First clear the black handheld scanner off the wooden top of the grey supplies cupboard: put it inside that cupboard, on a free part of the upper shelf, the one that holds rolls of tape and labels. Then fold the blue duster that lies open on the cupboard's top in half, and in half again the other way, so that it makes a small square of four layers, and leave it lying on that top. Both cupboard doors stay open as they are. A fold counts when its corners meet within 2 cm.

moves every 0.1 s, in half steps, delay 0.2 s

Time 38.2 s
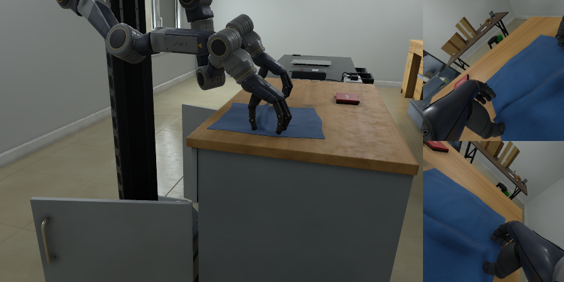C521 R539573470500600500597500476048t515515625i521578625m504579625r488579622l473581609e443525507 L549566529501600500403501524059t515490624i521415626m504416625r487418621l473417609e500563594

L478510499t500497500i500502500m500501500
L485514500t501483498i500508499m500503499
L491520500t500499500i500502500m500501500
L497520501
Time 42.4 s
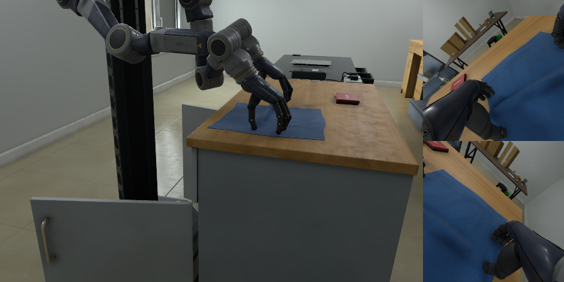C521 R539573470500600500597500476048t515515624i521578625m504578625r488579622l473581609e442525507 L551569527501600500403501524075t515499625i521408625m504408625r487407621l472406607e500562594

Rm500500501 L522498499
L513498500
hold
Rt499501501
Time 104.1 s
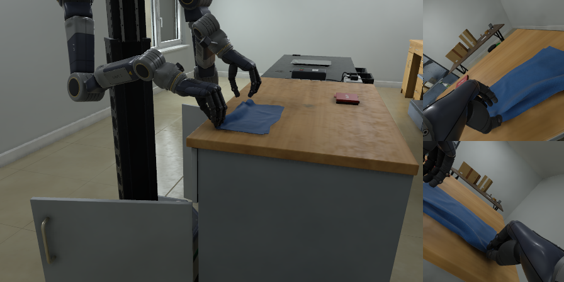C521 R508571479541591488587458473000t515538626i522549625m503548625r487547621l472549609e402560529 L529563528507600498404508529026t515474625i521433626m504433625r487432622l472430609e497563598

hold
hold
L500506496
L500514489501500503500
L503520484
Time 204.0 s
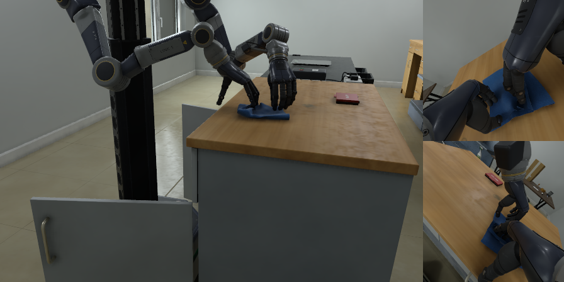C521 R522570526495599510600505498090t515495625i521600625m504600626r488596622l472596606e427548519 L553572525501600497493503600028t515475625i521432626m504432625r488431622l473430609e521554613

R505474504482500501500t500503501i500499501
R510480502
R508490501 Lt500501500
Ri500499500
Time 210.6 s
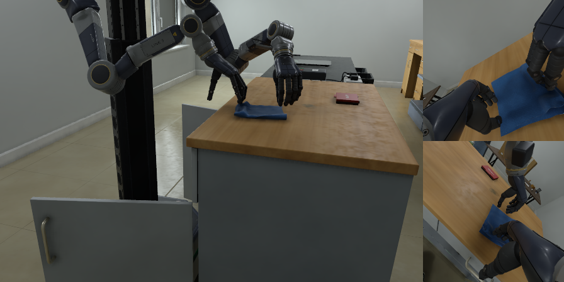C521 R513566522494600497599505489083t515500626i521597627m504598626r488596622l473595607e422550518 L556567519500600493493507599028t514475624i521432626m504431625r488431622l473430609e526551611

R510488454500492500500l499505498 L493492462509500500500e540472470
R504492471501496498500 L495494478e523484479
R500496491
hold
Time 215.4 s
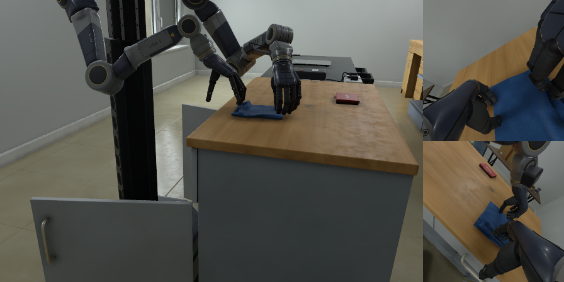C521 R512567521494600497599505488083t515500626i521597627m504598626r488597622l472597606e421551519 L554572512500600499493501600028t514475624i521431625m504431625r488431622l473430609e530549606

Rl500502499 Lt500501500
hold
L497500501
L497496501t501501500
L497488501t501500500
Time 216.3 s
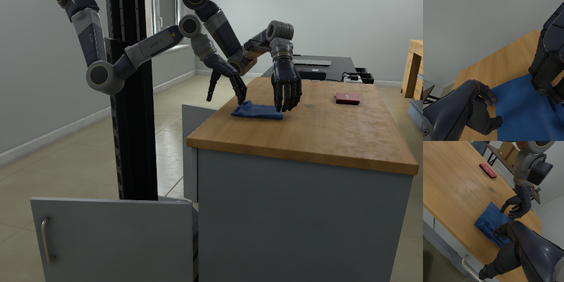C521 R513566525495600497599505486083t515500626i521597627m504598626r488599622l472598605e422551520 L554567512500600499493501600029t514476624i521432625m504431625r488431622l473430609e532548605

R511504543 L477474463506532501500t500499500
R504512524 L474474460504534500500
R496514514 L478480470503524499500
R491512509 L490488489501510498500
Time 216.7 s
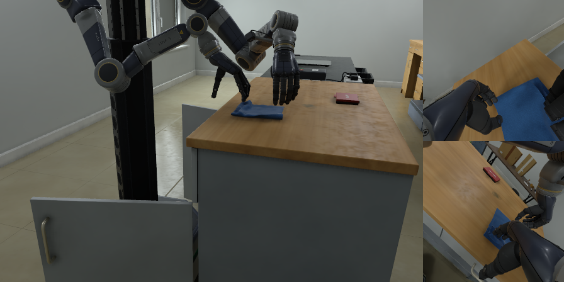C521 R516568533494600496599505485083t515500626i521597627m504598626r488599622l472598605e426550522 L550561505500600503514497599028t515475624i521432625m504431625r488431622l473430609e540541597

R491512509r500496500l500498501 L497496501500502500500
R491510509 L499498502
R492510507l500498501
R493508506
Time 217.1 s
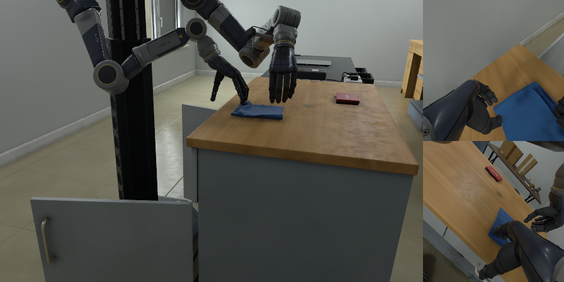C521 R515570535494600496599505485083t515500626i521597627m504598626r488596622l472597606e424552524 L549560503501600503519497598028t515475624i521432625m504431625r488431622l473430609e541539595

R494508504
R495508502
hold
hold
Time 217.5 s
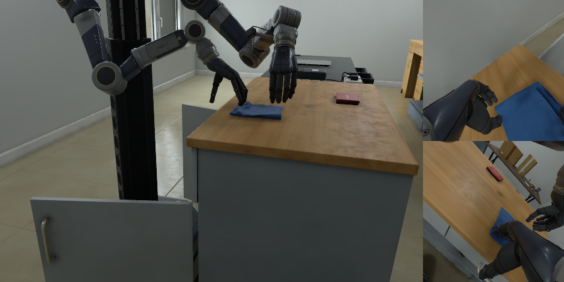C521 R514571536495600496599504485083t515500626i521598626m504598626r488596622l472596606e423553524 L549560503501600503519497598028t515475624i521432625m504431625r488431622l473430609e541539595

R496506500
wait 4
L497496501
hold
hold
L497500501
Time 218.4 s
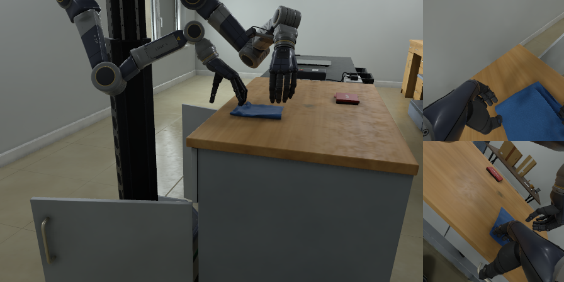C521 R514572536495600496599504485083t515500626i521598626m504599626r488596622l472596607e422553525 L549560503501600503519497598028t515475624i521432625m504431625r488431622l473430609e541539595

L496512505
L494524508
R497502503 L495528506
R497496501 L497526503e494508508
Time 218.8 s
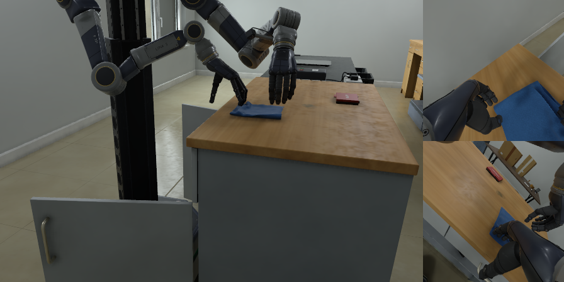C521 R514572536495600496599504485083t515500626i521598626m504599626r488596622l472596607e422553525 L548563504501600503519497598028t515475624i521432625m504431625r488431622l473430609e540541596

R497486501 L498522499
R493476501 L496520498
R482460505 L495518498
R467448505 L495514496
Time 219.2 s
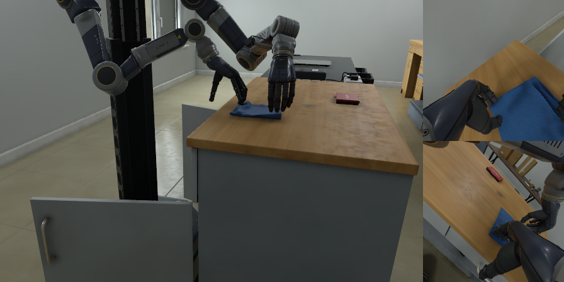C521 R514569536494600496599505485083t515500626i521598626m504598626r488596622l472596607e424552524 L548568504501600503519497598028t515475624i521432625m504431625r488431622l473430609e538543598

R450450490500502496500 L495512496
R439458470499502493500 L495510496
R430472451500502489500r500504500l500503498 L496506498
R426482436501502487500 L497500501
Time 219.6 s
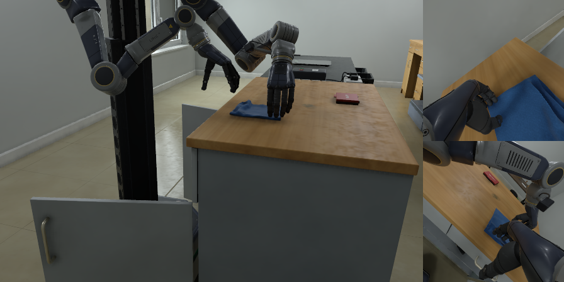C521 R504559534497600495599502484083t515500626i521597627m504598626r488596622l472596607e420554523 L548571503501600503519497598028t515475624i521432625m504431625r488431622l473430609e537544597

R424486430500502487500 L499494502i500499500
R427488429500502487500 L497486501
R427488429500502487500 L494476504
R424486430500502485500 L488468508
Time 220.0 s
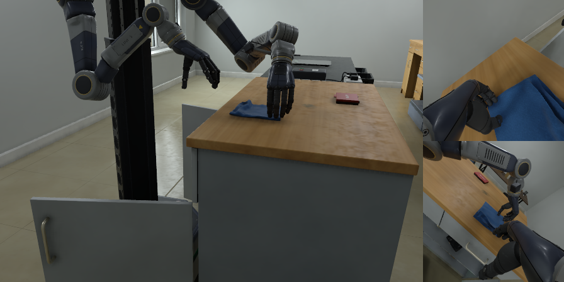C521 R489555519508600496598491482083t515500626i521597627m504598626r488599622l473596606e404560529 L548570503501600503519497598028t515475624i521432625m504431625r488431622l473430609e538543597

R424486430500504485500 L471474511
R430488435500504487500 L452486513
R456494460 L449498516
L457506513
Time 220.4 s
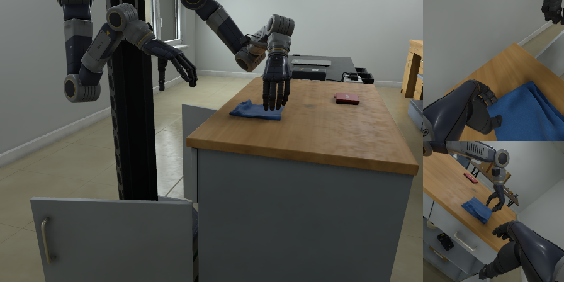C521 R473552503520598496596480480083t515500626i521597627m504598626r488599622l473596606e394563538 L542566505501600503519497598028t515475624i521432625m504431625r488431622l473430609e537544598

R498500499 L473514507
R499500502500500500500 L488518501e493504506
R499500502 L495518498
L495514496
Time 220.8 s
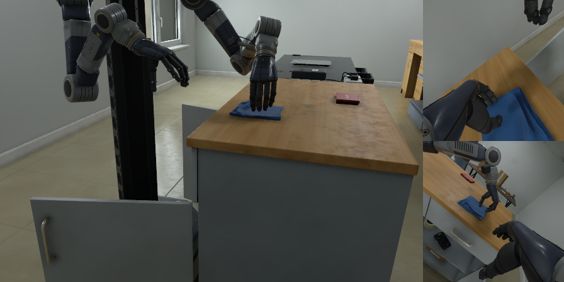C521 R471552502520598496596479480083t515500626i521597627m504598626r488599622l473596606e394563539 L536568506501600503518497598028t515475624i521432625m504431625r488431622l473430609e533547600

L496512498
L498510499
L498506499
L497500501
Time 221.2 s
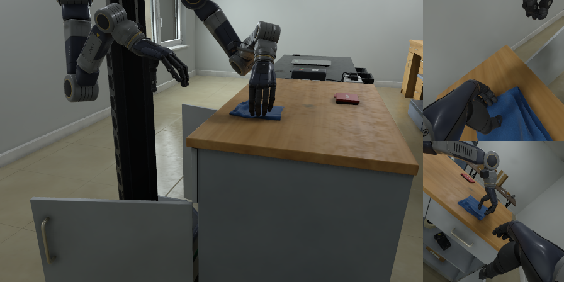C521 R471552502521598496596479480083t515500626i521597627m504598626r488599622l473596606e394563539 L535572506501600503519497598028t515475624i521432625m504431625r488431622l473430609e532548600

L497492501
L499482502
L501468503
L505456504
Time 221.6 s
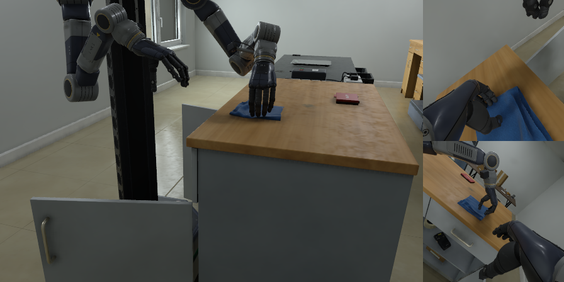C521 R472552502521598496596479480083t515500626i521597627m504598626r488599622l473596606e394563539 L535570506501600503519497598028t515475624i521432625m504431625r488431622l473430609e533547600

L512442508
L517434510
L511456509
hold
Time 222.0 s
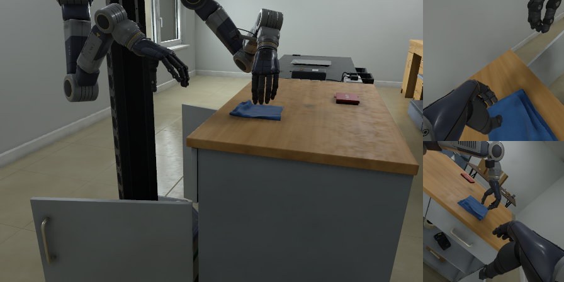C521 R472552502521598496596479480083t515500626i521597627m504598626r488599622l473596606e394563539 L538558507501600503519497598028t515475624i521432625m504431625r488431622l473430609e538543598

L499498502
hold
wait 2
L492486514500498500500t500509500i500491500m500491500r500491500l500491500
L482468529498494499500t500511500i500489500m500489500r500489500l500489500e503498517
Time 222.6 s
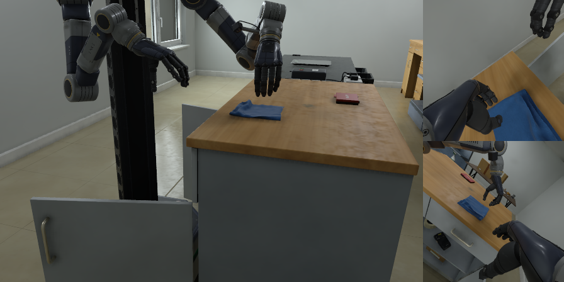C521 R472552502521598496596479480083t515500626i521597627m504598626r488599622l473597606e394563539 L539557507501600503519497598028t515475624i521432625m504431625r488431622l473430609e539542598

L474452543498490499500
L469444554498488499500
L465440557497486501500
L465438557499486502500
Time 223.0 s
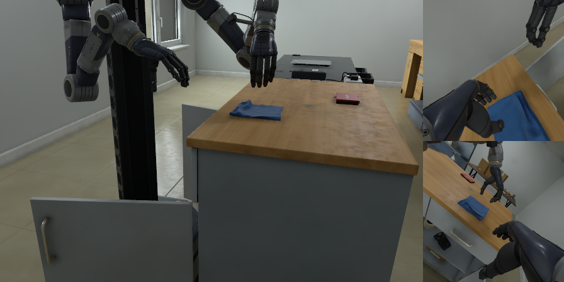C521 R472552502521598496596479480083t515500626i521597627m504598626r488599622l473597606e394563539 L534547516501600501512498599049t515485624i521421625m504421625r487420622l473419609e539542602

L465438557500488500500
L467440553500488500500e528470515
L473450545499490502500e535456525
L480464535500492500500e530458525
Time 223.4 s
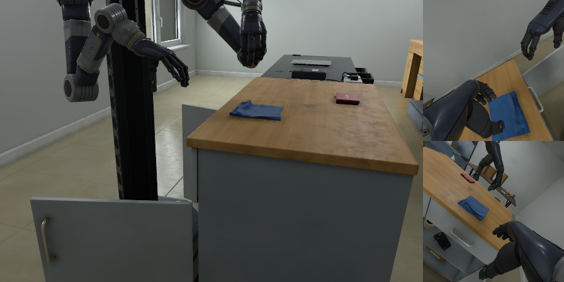C521 R472552502521598496596479480083t515500626i521597627m504598626r488599622l473597606e394563539 L527534528501600500502500600050t515486624i521421625m504420625r488420622l473419609e542539605

L486480520e518474513
Le507490503
hold
hold
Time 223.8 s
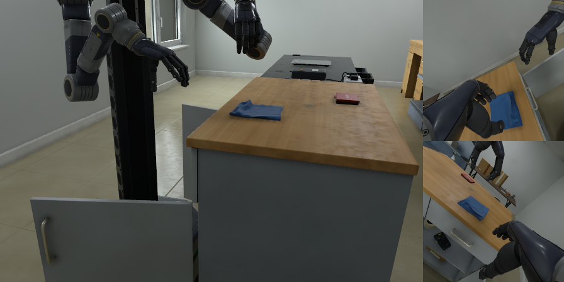C521 R472552502521598496596479480083t515500626i521597627m504598626r488599622l473597606e394563539 L524529533501600500498500600050t515486624i521421625m504420625r487420622l473419609e546533609

hold
hold
hold
hold
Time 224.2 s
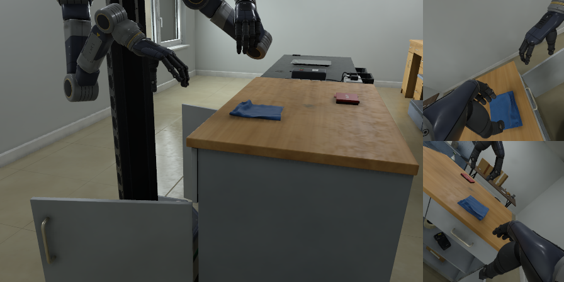C521 R472552502521598496596479480083t515500626i521597627m504598626r488599622l473598606e394563539 L524529533501600500498500600050t515486624i521421625m504420625r487420622l473419609e546533609

hold
hold
hold
hold
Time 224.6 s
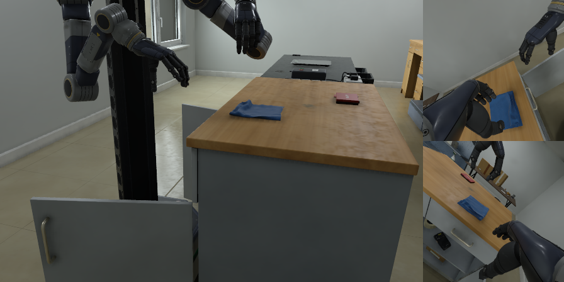C521 R472552502521598496596479480083t515500626i521597627m504598626r488599622l473598606e394563539 L524529533501600500498500600050t515486624i521421625m504420625r487420622l473419609e546533609

done
